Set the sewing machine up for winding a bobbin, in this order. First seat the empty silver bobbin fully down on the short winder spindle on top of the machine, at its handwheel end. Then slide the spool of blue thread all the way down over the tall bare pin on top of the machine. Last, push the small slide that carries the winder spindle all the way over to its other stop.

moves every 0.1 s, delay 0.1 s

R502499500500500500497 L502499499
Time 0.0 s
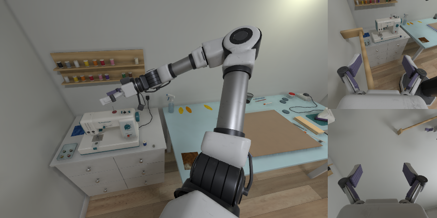C539 R440570354408527473518470406096e560522352 L356585219514535593599504483096e401546114

R502506502504499500500
R502518504511497500495
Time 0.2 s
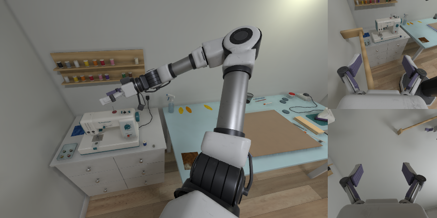C539 R440570354408527473518470406093e560522352 L356585220514535593599504483096e401546114

R502530508519496500500
R503539511525494500495
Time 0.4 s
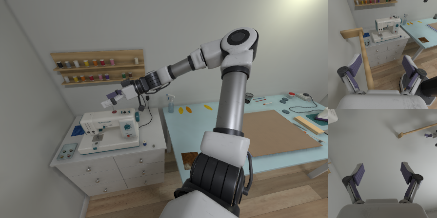C539 R440575355408530474521479404088e559523353 L356585220514535593599504483096e401546114

R504543513528492499500
R505544513529491498495
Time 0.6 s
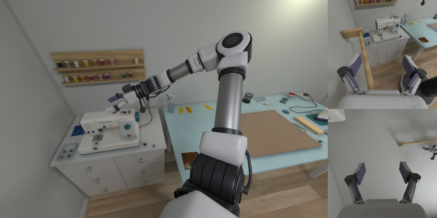C539 R440584357409534475526498403083e557525355 L356585220514535593599504483096e401546114

R506542512528491498500
R507543511528490498496
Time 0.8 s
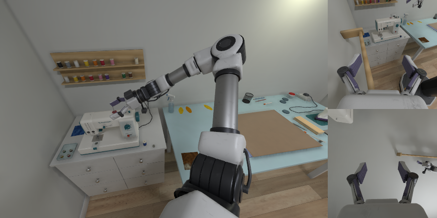C539 R441593360411540477532517407078e555528357 L356585219514535593599504483096e401546114

R509542512528489497500
R509541512528488497495
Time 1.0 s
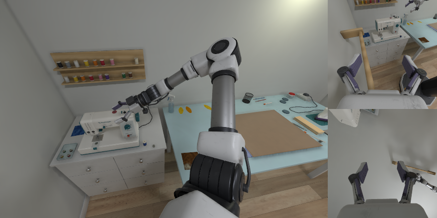C539 R442602362413545479539534414073e553531360 L356585219514535593599504483096e401546114

R510541512528487497500
R511540512527487496495
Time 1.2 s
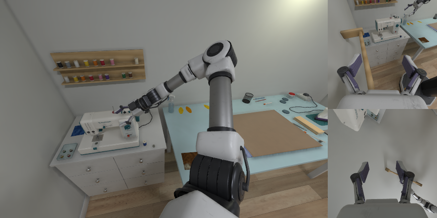C539 R444610365416551481547549427068e551533362 L356585219514535593599504483096e401546114

R513539512526486496500
R513538512525485496495
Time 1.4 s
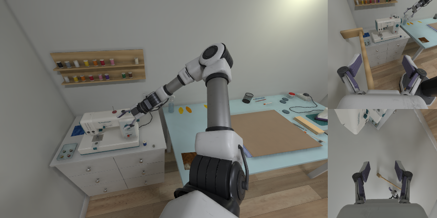C539 R446619368419556483554561442063e548535363 L356585219514535593599504483096e401546114

R514538511525484496500
R514537511525483495495
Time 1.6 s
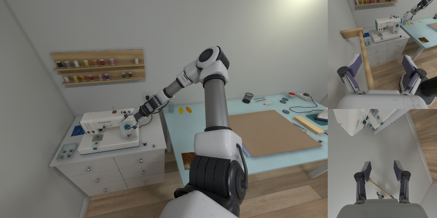C539 R448627370422561484561568460057e546538365 L356585219514535593599504483096e401546114

R515536511524482495500
R516535512523482495496
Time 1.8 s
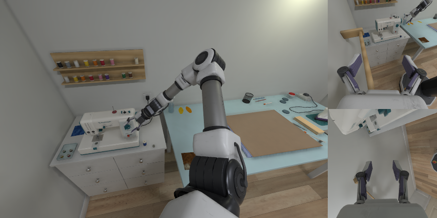C539 R451635373426566486567572481052e544540366 L356585219514535593599504483096e401546114

R517534511522481495500
R517533511522481495495
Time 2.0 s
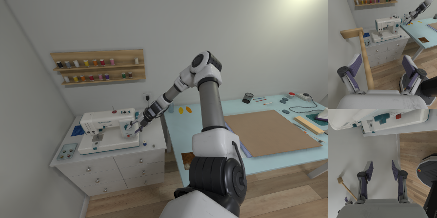C539 R454642375430570487571571502048e542543368 L356585219514535593599504483096e401546114

R517533511522480495500
R517533511521479495496
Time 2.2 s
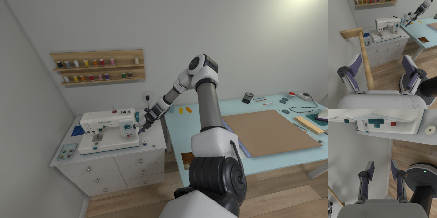C539 R458649378434574489571567522043e539545369 L356585219514535593599504483096e401547114

R518532511520478494500
R519530510519478494500
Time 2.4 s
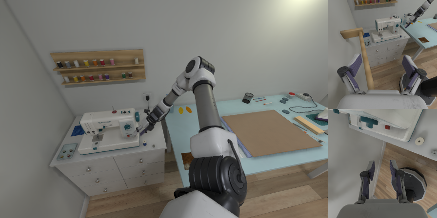C539 R461656380438578490568560543039e537548370 L356585219514535593599504483096e401547114

R519530510519477494500
R519530510518477494500
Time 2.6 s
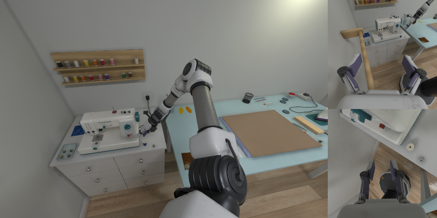C539 R465663382443581491562550561039e535550371 L356585219514535593599504483096e401547114

R519529510517477494500
R520529510517476494500
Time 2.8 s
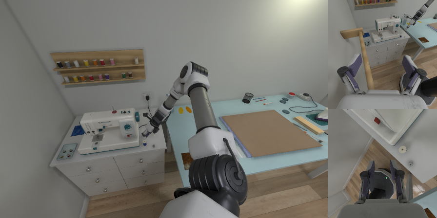C539 R468669384447585492552540576039e532553371 L356585219514535593599504483096e401547114

R520528509517475494500
R520528509516474493500
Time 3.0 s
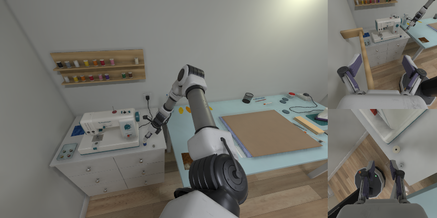C539 R472675386452587493539528588039e530556372 L356585219514535593599504483096e401547114

R520526509514475493500
R520526509514474493500
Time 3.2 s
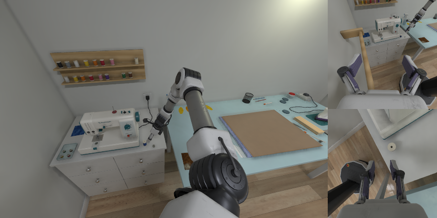C539 R476681389457590495522516596039e527559373 L356585219514535593599504483096e401547114

R517523507512477494500
R514518506509481495500
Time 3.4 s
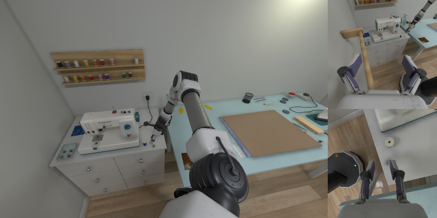C539 R480686390462592496505507600039e525563373 L356585219514535593599504483096e401547114

R509511504506489497500
R505504501503495499500
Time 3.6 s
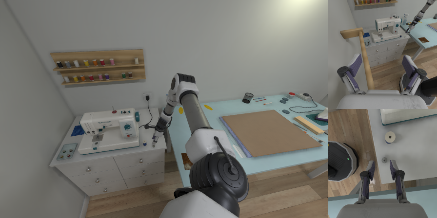C539 R483690392465594496493501600039e523565373 L356585219514535593599504483096e401547113

hold
hold
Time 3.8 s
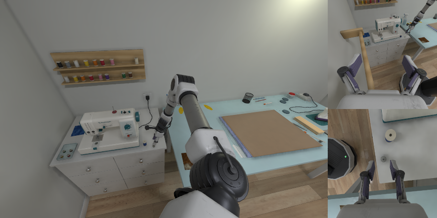C539 R483691392466594497490500600039e522566373 L356585219514535593599504483096e401547113

hold
hold
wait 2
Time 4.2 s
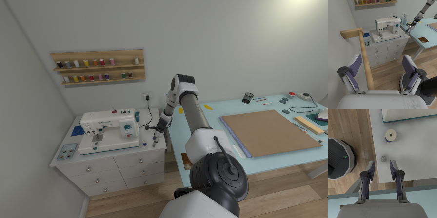C539 R483690392466594497491500600039e522566373 L356585219514535593599504483096e401547114

hold
R500509500
R498521501
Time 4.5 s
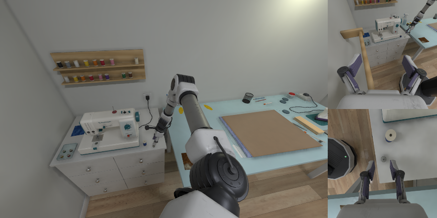C539 R483691392466594497491500600039e522566373 L356585219514535593599504483096e401547114

R498528501
R498528501
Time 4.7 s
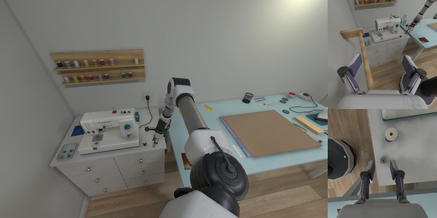C539 R482696392466594497490500600039e518570373 L356585219514535593599504483096e401546114

R500523500500501500500
R501515500
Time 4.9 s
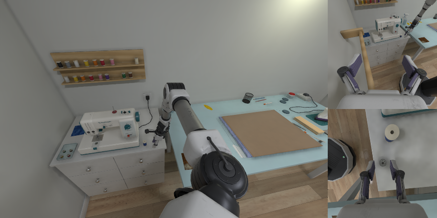C539 R482702392466594496491500600039e514575372 L356585219514535593599504483096e401546114

R502507500
hold
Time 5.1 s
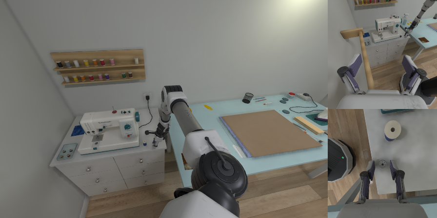C539 R482705392466594497491501600039e511578372 L356585219514535593599504483096e401547113

R501499499
R500499499500500500471
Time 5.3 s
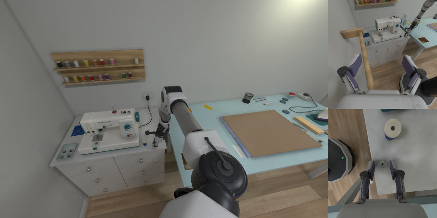C539 R482705393466594497491500600039e511579372 L356585219514535593599504483096e401547113

hold
hold
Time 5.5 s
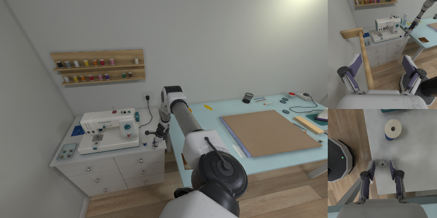C539 R482705392466594497491500600031e511579372 L356585219514535593599504483096e401547114

hold
R501497500
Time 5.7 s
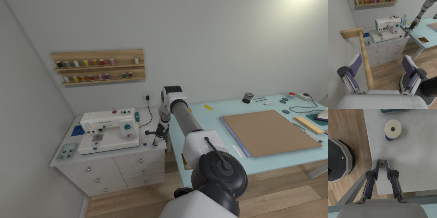C539 R482705392466594497491500600019e511579372 L356585219514535593599504483096e401547114

R501488499
R501479499
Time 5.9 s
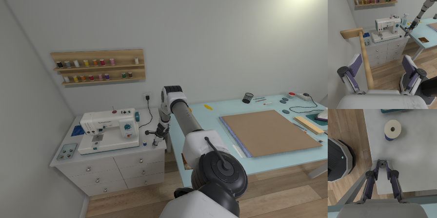C539 R482704393466594497491500600019e511579372 L356585219514535593599504483096e401547113

R501475499
R501478499
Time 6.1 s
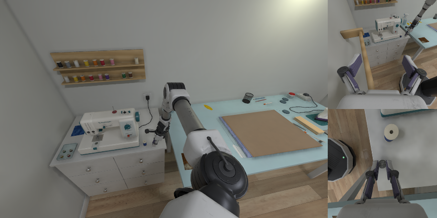C539 R482699392466594497491500600019e514575372 L356585219514535593599504483096e401547113

R501487499
hold
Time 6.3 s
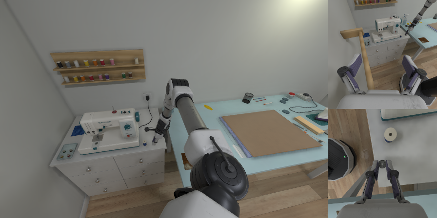C539 R482695393466594497491500600019e517571373 L356585219514535593599504483096e401547114

R500500500
hold
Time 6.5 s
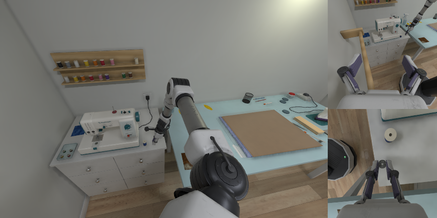C539 R482695392466594497491500600019e518570373 L356585219514535593599504483096e401547114

hold
R497491498
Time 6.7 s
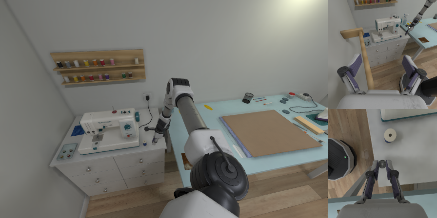C539 R482695392466594497491500600019e518570373 L356585219514535593599504483096e401546114

R491481496501500501500
R479472492501498501500
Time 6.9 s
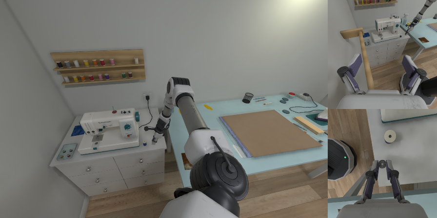C539 R481693392466594497491500600019e518569373 L356585219514535593599504483096e401547113

R468467488501495501500
R462465486502492501500
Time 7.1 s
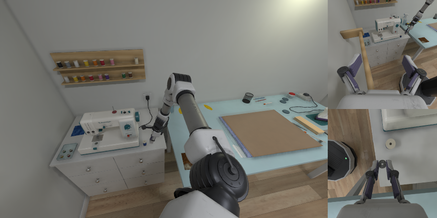C539 R476687390465594497490499599019e518564372 L356585219514535593599504483096e401547113

R462465485502491502500
R464463485502491502500
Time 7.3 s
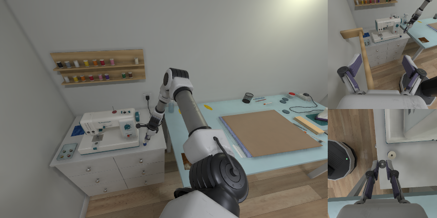C539 R468680388465594497484497599019e514558371 L356585219514535593599504483096e401546114

R465461485502492502500
R467459486502492502500
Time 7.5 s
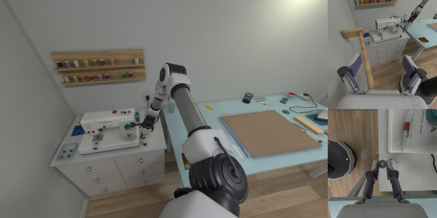C539 R460672385464593497478495597019e511552368 L356585219514535593599504483096e401546114

R469458487501492502500
R471455491500492502500
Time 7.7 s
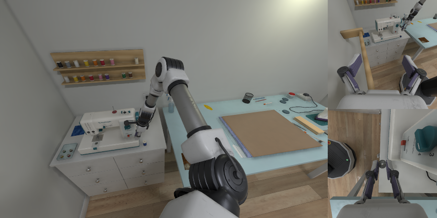C539 R453664382463593496473493596019e507546365 L356585219514535593599504483096e401547114

R473454494500493501500
R476453502500495501500
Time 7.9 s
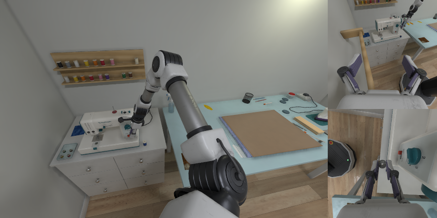C539 R447655380463593494467493594019e504539362 L356585219514535593599504483096e401547114

R479453510
R482454519499501500500
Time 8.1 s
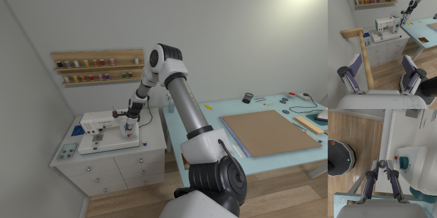C539 R442645381463593494465492593019e503534358 L356585219514535593599504483096e401547114

R485455527499504500500
R489460533498507500500
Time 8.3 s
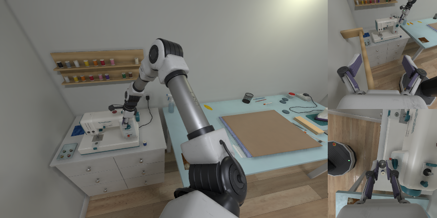C539 R438636385463593493466493594019e503530356 L356585219514535593599504483096e401547114

R493466538498510499500
R496474544497514498500
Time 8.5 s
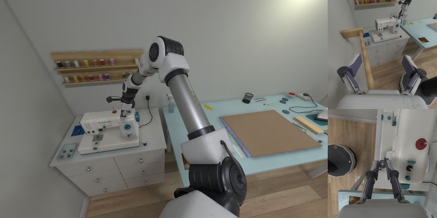C539 R436628392463593494471495596019e503528355 L356585219514535593599504483096e401547114

R499484545497516498500
R501495537498515498500
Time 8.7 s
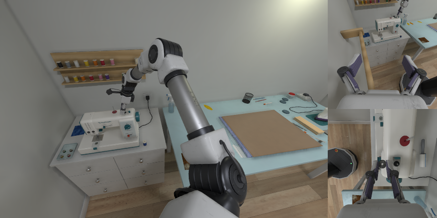C539 R435623401464593495481498598019e502529356 L356585219514535593599504483096e401547114

R502503526499511498500
R502504514500506499500
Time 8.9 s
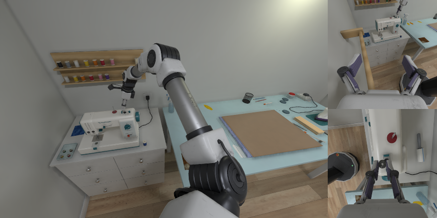C539 R435622408465594497491500600019e501533357 L356585219514535593599504483096e401547113

hold
hold
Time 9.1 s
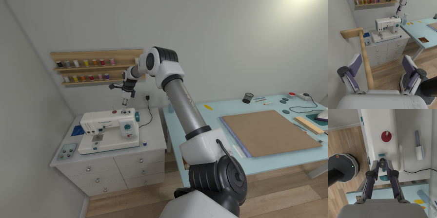C539 R435623410466594498494500600019e500535358 L356585219514535593599504483096e401547113

hold
hold
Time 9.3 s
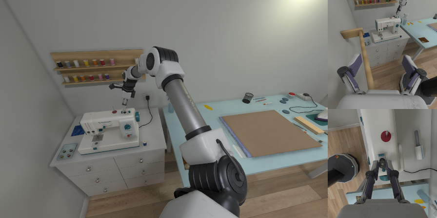C539 R435623411465594498494500600019e500535358 L356585219514535593599504483096e401547113

hold
R502500500
hold
